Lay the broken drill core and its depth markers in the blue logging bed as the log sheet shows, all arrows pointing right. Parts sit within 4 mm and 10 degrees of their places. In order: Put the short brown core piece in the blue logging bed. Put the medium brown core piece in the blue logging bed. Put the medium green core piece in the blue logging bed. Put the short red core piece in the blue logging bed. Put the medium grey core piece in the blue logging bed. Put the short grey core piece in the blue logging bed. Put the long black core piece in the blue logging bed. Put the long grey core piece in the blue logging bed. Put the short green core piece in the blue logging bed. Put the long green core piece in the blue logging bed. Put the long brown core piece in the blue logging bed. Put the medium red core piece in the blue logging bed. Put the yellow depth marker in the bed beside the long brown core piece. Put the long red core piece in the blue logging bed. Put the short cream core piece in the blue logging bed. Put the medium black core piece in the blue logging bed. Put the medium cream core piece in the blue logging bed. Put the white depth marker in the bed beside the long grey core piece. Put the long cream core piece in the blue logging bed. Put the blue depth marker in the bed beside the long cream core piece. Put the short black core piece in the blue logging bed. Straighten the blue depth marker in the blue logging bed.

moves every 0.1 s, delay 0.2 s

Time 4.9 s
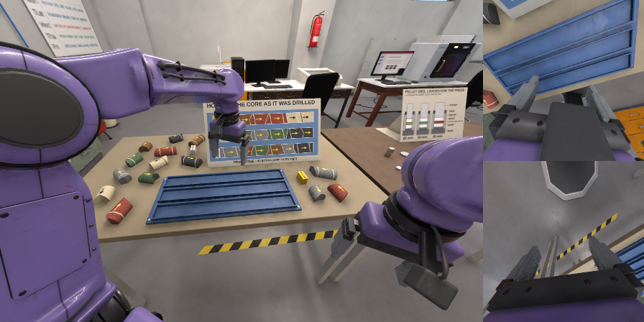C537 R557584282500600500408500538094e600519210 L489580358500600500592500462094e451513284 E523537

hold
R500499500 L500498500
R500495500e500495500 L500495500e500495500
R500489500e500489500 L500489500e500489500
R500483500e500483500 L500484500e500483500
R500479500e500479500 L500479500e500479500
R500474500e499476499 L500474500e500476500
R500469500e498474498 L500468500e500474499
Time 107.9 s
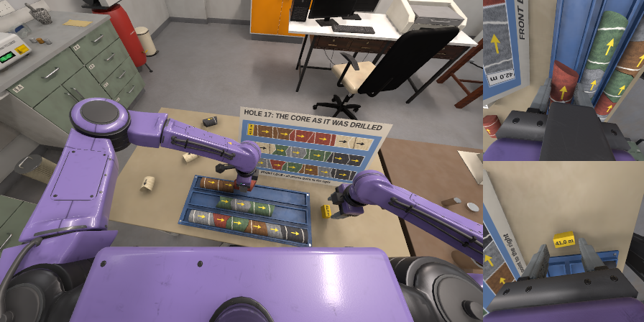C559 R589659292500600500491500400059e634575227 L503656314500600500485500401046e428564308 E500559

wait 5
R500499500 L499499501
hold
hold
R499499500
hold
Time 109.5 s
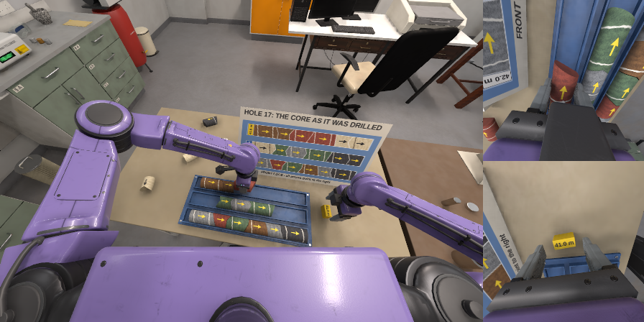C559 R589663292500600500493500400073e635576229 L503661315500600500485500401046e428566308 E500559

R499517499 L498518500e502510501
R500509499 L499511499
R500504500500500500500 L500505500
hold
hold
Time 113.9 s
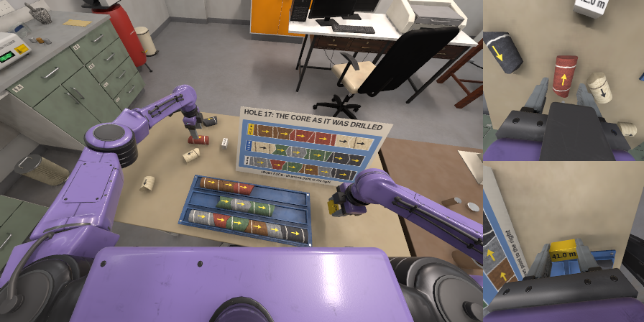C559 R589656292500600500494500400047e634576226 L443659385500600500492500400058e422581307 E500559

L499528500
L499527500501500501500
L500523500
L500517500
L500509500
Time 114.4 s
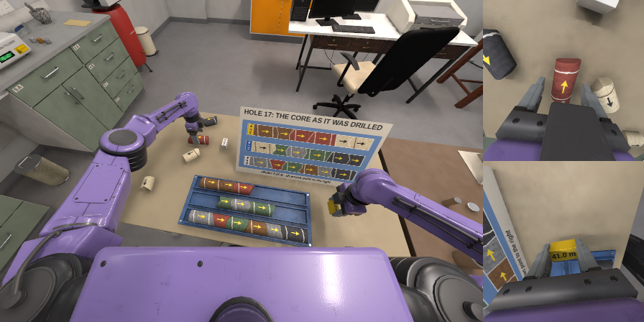C559 R589656292500600500494500400047e634576226 L443668385500600500493500400072e426585307 E500559

L500504500
hold
hold
L500500500
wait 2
L500500500500500500462
hold
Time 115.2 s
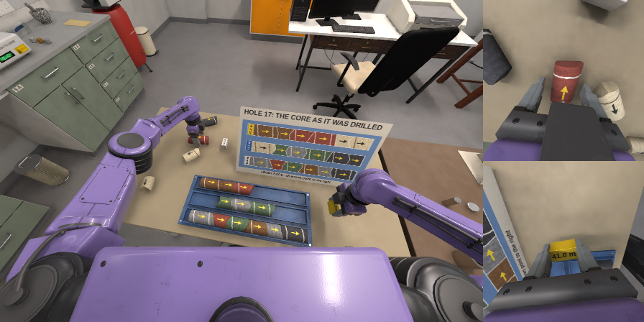C559 R589656292500600500494500400047e634576226 L443671385500600500493500400072e429588307 E500559

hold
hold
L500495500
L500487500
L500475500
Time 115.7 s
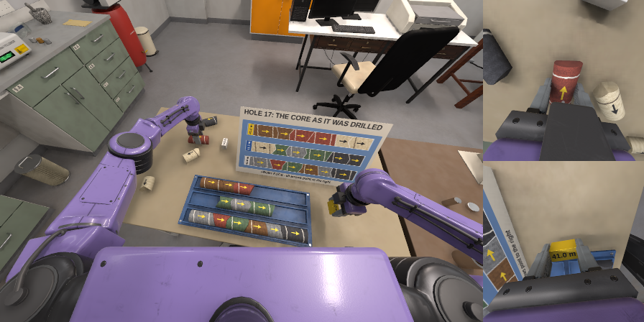C559 R589656292500600500494500400047e634576226 L443671385499600501493500400046e429588307 E500559

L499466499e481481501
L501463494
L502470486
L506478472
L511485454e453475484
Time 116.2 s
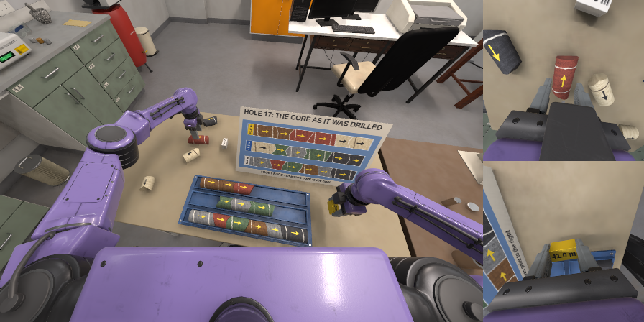C559 R588656292500600500494500400047e634576226 L443660384499600501493501400046e422582307 E500559

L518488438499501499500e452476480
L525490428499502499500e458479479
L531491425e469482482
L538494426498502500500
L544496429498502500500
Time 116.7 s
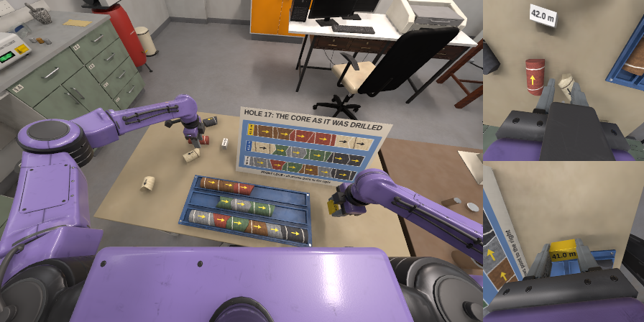C559 R589656292500600500494500400047e634576226 L450653362500600502492502400034e403571300 E500559

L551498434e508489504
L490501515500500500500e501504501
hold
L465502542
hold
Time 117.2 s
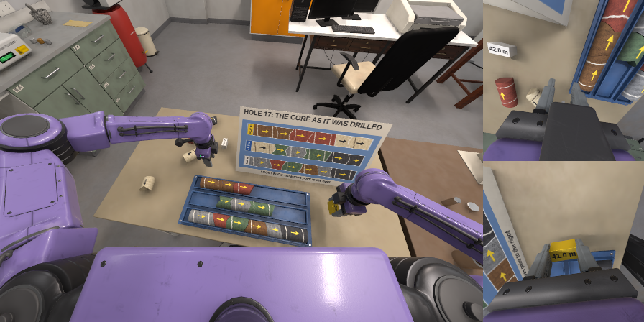C559 R588656292500600500494500400047e633575227 L461651345499600502490502401034e399565298 E500559

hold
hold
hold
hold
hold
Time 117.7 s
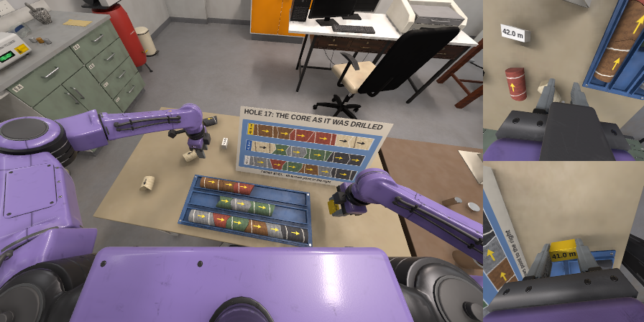C559 R589656292500600500494500400047e634576226 L457651349500600501490501400034e398566297 E500559

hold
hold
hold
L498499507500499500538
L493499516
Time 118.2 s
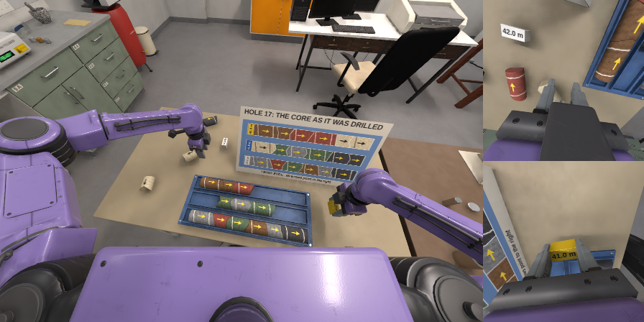C559 R589656292500600500494500400047e634576226 L457651349500600501490501400034e398566296 E500559

L486500533
L481502547500499500500
L478506558500498500500e524517515
L477511561500498500500e532523517
L478514557500498500500e537527517
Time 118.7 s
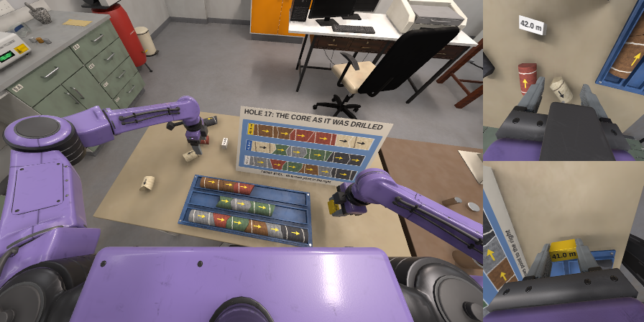C559 R589655292500600500494500400047e634576226 L452651361500600501492501400072e402567299 E500559

L481515549
L486512535
L491509522501499500500
L495505511
hold
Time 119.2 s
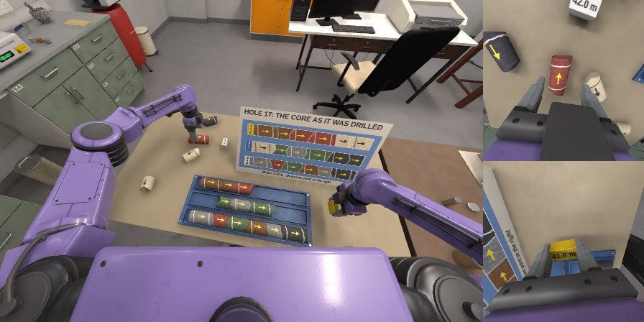C559 R589656292500600500494500400047e634576225 L443657383500600500494500400072e418578306 E500559

hold
hold
hold
hold
hold
hold
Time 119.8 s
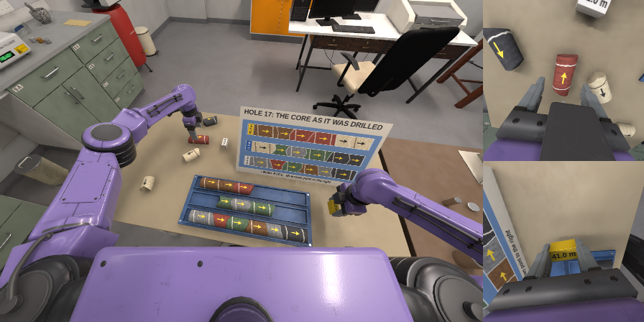C559 R589656292500600500494500400047e634576226 L442658385500600500495500400072e421580307 E500559

L501510500
L501520500500501500500
L501529500
L500528500
L500524500
L500517500
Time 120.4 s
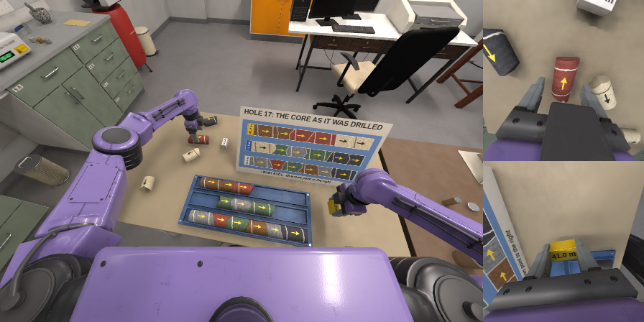C559 R589656292500600500494500400047e634576226 L443665385500600500494500400072e424583307 E500559

L500510500
hold
L500502500
hold
hold
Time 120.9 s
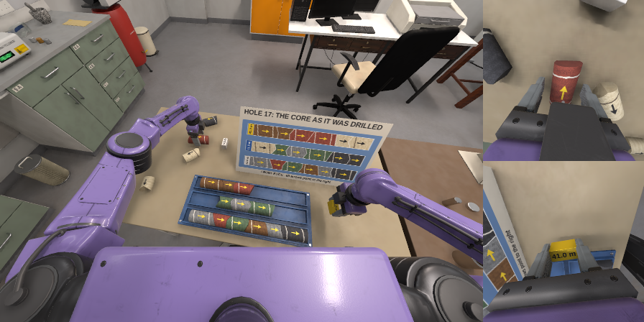C559 R589656292500600500494500400047e634576226 L443671385500600500494500400072e428588307 E500559

hold
hold
L500499500500500500462
hold
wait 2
L500495500
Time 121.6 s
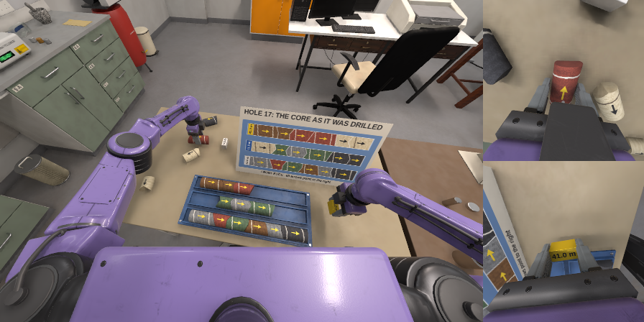C559 R589656292500600500494500400047e634576226 L443671385500600500494500400046e428588307 E500559

L500487500
L500476500
L500466500
L501462495
L503466487e470477495
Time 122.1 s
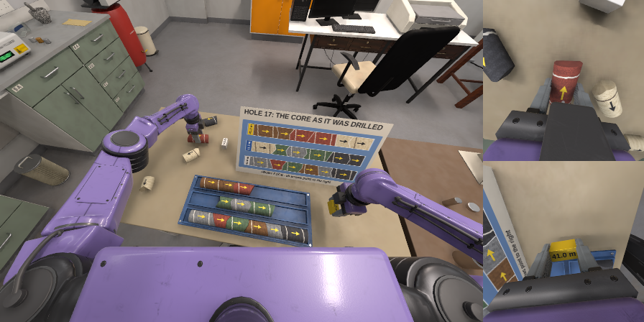C559 R589656291500600500494500400047e634575225 L443668385500600500494500400046e426586306 E500559

L506475471499501500500
L512482454
L518486438499502500500
L525488428e458477479
L532490425499502500500e469482482
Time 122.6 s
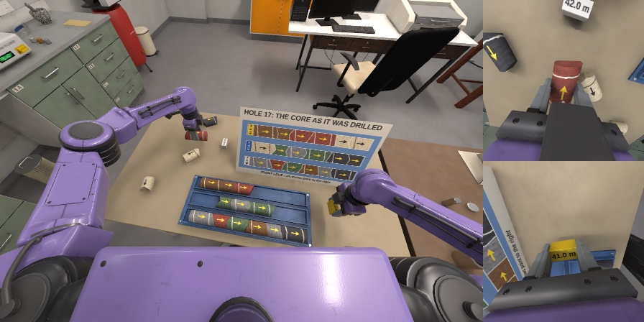C559 R589656292500600500494500400047e634576226 L445656377500600500493500400046e411575303 E500559

L539492426499502500500e480486487
L545494430499502500500e494486495
L550496434499502500500e507487503
L556498439499502500500e518491510
L562499445499502500500e532492517
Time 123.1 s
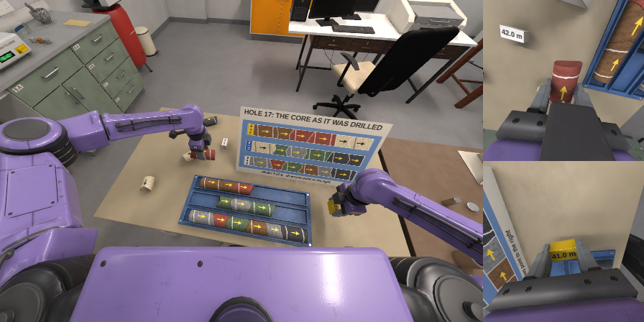C559 R589656292500600500494500400047e634576226 L460652346500600501491501400046e398566297 E500559

L567501451499502500500e542497521
L571503457499502500500
L574505462500503499500
L576506469e567504517
L575506475500502499500e568511512
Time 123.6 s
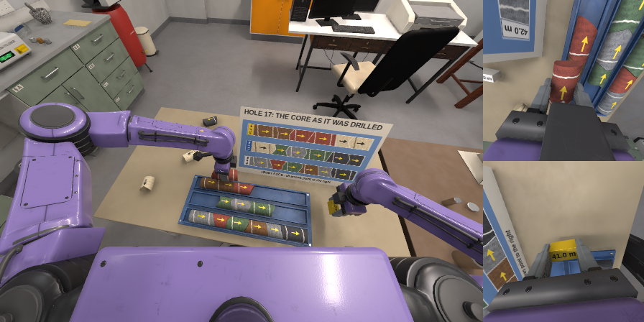C559 R589656292500600500494500400047e634576226 L487652322499600500488500401046e413563304 E500559

L569506481500502499500e564514507
L557506487e554511501
Re500502499 L541505492e538509499
L525503496
L512499499
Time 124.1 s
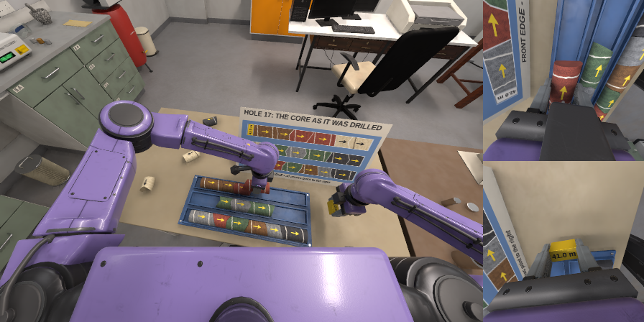C559 R588656292500600500494500400047e634576226 L518655312499600500485500401046e441567309 E500559

hold
hold
hold
hold
hold
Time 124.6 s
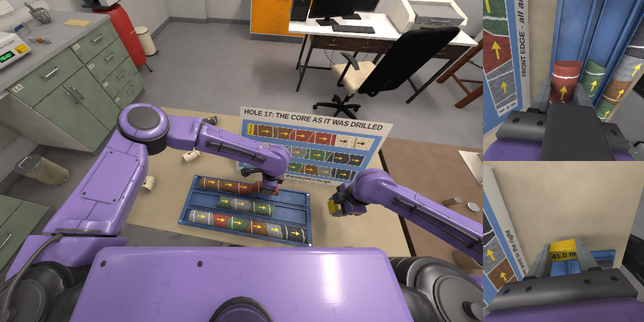C559 R589656292500600500494500400047e634575226 L525656311500600500485500401046e448568309 E500559

hold
L499509499
L499519499
L497526499
L497524500e500518500
L497521500e500515499
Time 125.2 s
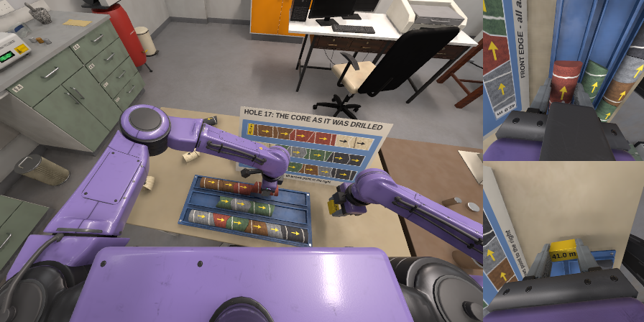C559 R589656292500600500494500400047e634575226 L525659311500600500485500401046e448570309 E500559

L498517500
L499510500500500500500
L499506500
hold
hold
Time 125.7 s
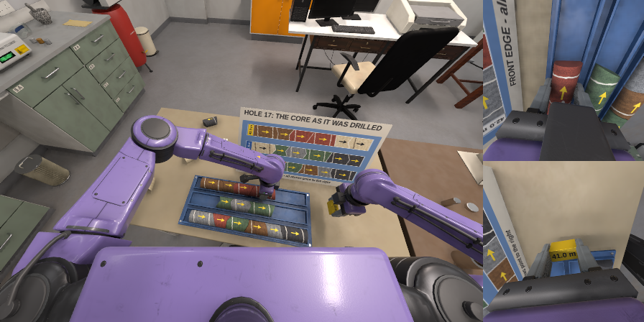C559 R589657292500600500494500400047e634575226 L524669311500600500485500401046e449577308 E500559

hold
hold
hold
R500497500 L500499500
hold
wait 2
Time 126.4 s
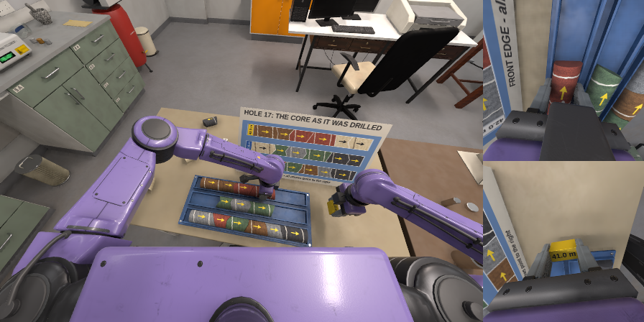C559 R589657292500600500494500400047e634575226 L524670311500600500485500401046e449577309 E500559

L500500500500500500515
L500500500500500500512
hold
hold
hold
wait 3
